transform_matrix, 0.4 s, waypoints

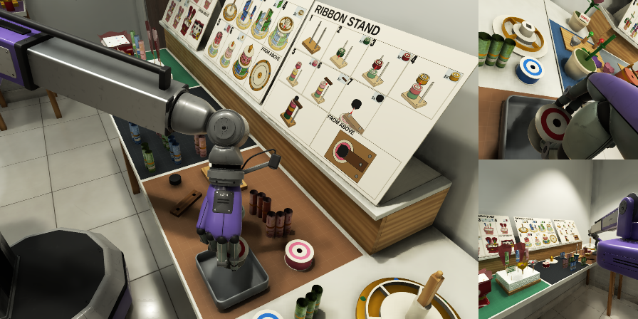R 572 -592 74, 0 0 -100, -45 -90 0, 34, tips 15 21 121, 24 74 123, 5 67 122, -8 29 64, -17 31 57. Base. Camera 444 -988 616, 27 74 -61, 94 -35 0
matrix: 0.895 -0.446 0.001 0.572 -0.446 -0.895 -0.002 -0.592 0.002 0.002 -1.000 0.074; gripper: 0.034; thumb: 0.015 0.021 0.121; index: 0.024 0.074 0.123; middle: 0.005 0.067 0.122; ring: -0.008 0.029 0.064; little: -0.017 0.031 0.057
base: 0.000 0.000 0.000

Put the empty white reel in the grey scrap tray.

matrix: 0.895 -0.446 0.001 0.569 -0.446 -0.895 -0.002 -0.597 0.001 0.001 -1.000 0.050; gripper: 0.019; thumb: 0.016 0.028 0.120; index: 0.023 0.065 0.122; middle: 0.006 0.064 0.121; little: -0.016 0.031 0.058
